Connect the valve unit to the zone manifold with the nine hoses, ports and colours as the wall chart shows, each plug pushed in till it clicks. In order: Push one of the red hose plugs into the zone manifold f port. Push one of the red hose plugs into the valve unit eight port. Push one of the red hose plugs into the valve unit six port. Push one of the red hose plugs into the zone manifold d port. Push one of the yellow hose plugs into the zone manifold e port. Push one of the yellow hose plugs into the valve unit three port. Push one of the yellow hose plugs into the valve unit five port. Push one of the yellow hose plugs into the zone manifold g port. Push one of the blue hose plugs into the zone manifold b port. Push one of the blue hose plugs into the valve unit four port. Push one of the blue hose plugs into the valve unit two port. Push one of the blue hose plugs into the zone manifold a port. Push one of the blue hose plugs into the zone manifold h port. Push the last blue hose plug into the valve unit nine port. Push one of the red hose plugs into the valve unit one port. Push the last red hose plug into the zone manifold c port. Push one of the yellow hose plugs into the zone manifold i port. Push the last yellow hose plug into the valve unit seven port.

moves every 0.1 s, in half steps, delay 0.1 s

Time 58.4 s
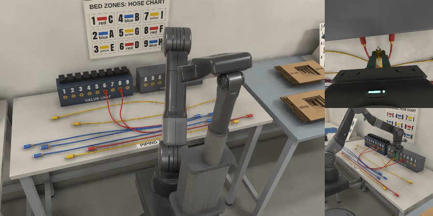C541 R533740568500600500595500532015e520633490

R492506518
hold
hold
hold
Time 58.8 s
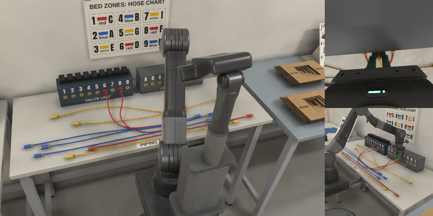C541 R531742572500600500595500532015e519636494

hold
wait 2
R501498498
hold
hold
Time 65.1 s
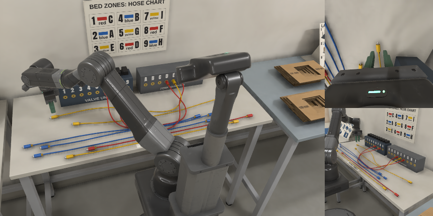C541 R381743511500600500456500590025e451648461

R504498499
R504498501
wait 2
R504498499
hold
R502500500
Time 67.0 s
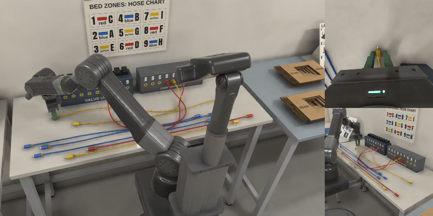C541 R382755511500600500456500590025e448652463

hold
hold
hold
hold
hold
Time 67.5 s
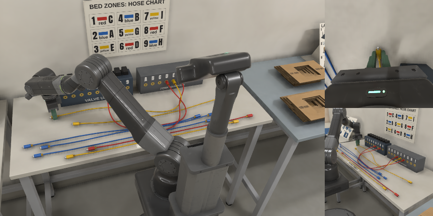C541 R382755511500600500456500590015e448652463

R504478499
R508458500
R513444501
R515442503500502500500
R515452505500512500500
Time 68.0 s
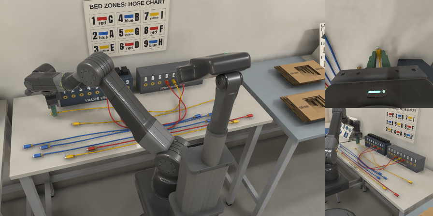C541 R383748511500600500456500590015e451649462

R515464505500524500500
R519470504500538500500
R526468506500548500500
R533470509500552500500
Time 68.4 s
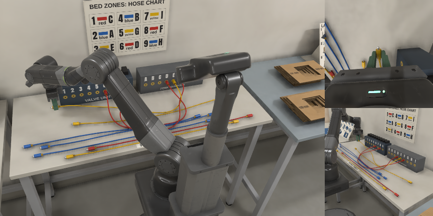C541 R386740512500600500472500596015e455645461

R537472508500552500500
R539480509500552500500
R542486511500552500500
R544494510500554500500
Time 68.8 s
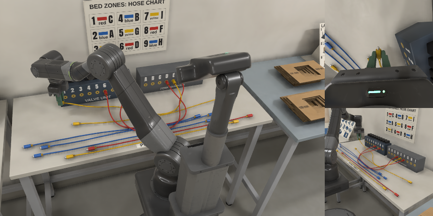C541 R393734515500600500511500599015e461640461

R545496510500554500500
R545498510500552500500
R546498512500552500500
R544502512500552500500
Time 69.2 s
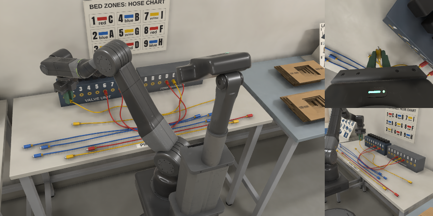C541 R402734517500600500550500587015e466636462

R542502515500554500500
R541506515500554500500
R539510518500552500500
R529514520500548500500
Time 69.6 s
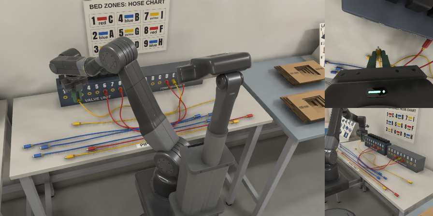C541 R411735521500600500580500560015e471634463

R517516521500540500500
R505524523500524500500
R498526525500510500500
R493520530500504500500
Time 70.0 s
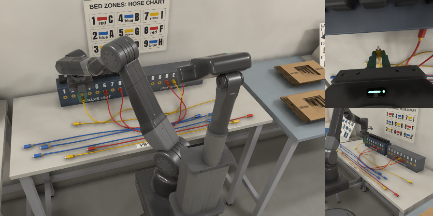C541 R415739526500600500594500534015e470635466

R491512531
R496506519
hold
hold
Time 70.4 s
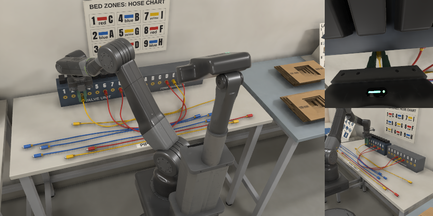C541 R413743532500600499595500532015e467640471

hold
R497496507
R495494514
R495496515
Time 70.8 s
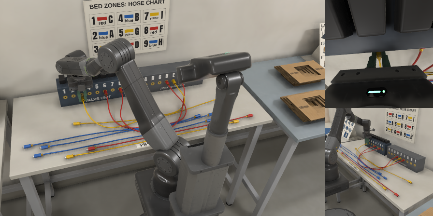C541 R413742532500600500595500533015e467640471

R497498515
R494498520
R494496526
R495496522
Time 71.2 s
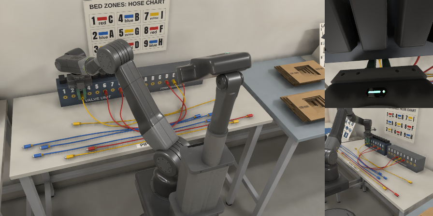C541 R412742536501600499595500533015e466642473

hold
R499496504
R501496498
R503496497
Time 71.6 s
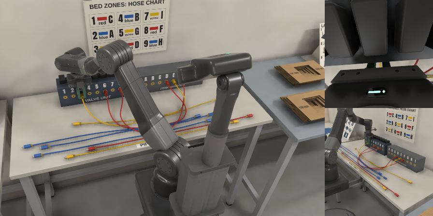C541 R411742537501600499595500533015e465643474

R503496497
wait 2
R504496499500500500514
R503496497500500500510
hold
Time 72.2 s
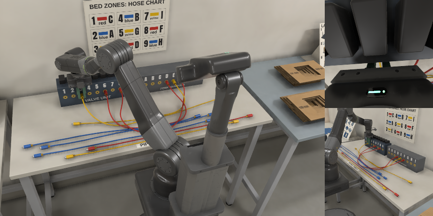C541 R411742537500600500595500533015e465642474

hold
hold
hold
hold
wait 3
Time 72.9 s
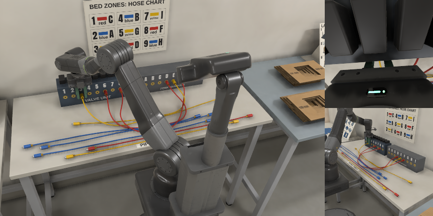C541 R411742536500600500595500533025e466642473

R504480491
R508462480
R509458475502496500500
R506466474500490500500
R503470470500474500500
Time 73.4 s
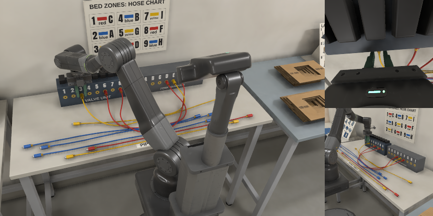C541 R412736533500600500594500534025e468639470

R504474464500458500500
R502478456500450500500
R501484452500446500500
R499490451500444500500
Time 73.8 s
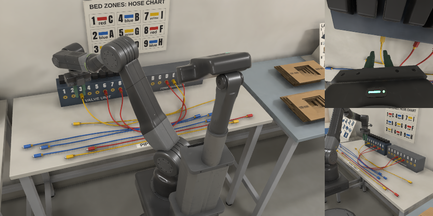C541 R413731526500600500581500558025e471634465

R499494451500444500500
R498498449498446500500
R498502449498446500500
R498508449500444500500
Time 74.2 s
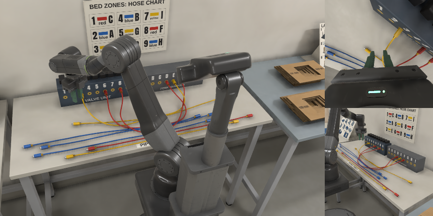C541 R412730515500600500550500586025e473631459

R499512453500444500500
R498520457500446500500
R498530464500446500500
R500534473500452500500
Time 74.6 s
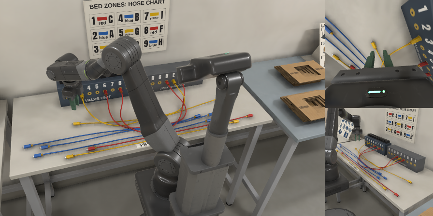C541 R411733505500600500510500599025e474629454

R501532485500460502500
R503532493499476502500
R501530498
R502518500500500500500
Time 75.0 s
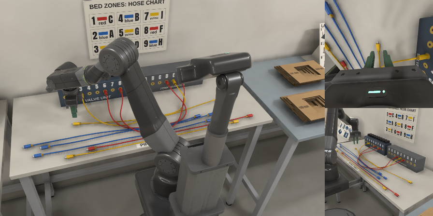C541 R410741501500600500481500598025e471630454

hold
hold
hold
R503514497500502500500
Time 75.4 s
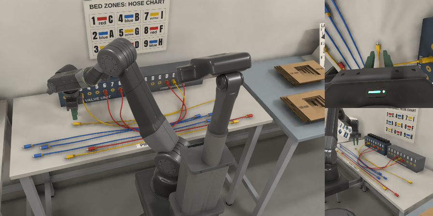C541 R410743501500600500481500598025e470631454

R505532497
R503542497500502500500
R504542499
R504538499
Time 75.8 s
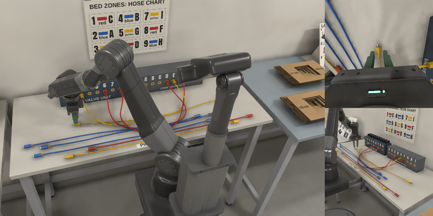C541 R411750501500600500482500598025e468633455

R504528499
R504514499
R502502500
hold
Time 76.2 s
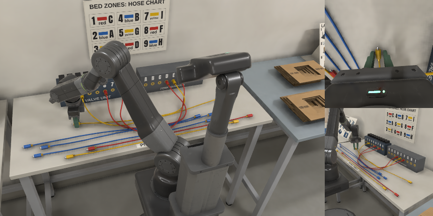C541 R411756501500600500482500598025e465635457

R501498498500502500475
hold
hold
hold
hold
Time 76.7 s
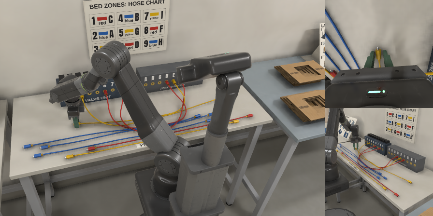C541 R411756501500600500483500599025e465635457

hold
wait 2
R504480501
R507462504
R508456506500508500500
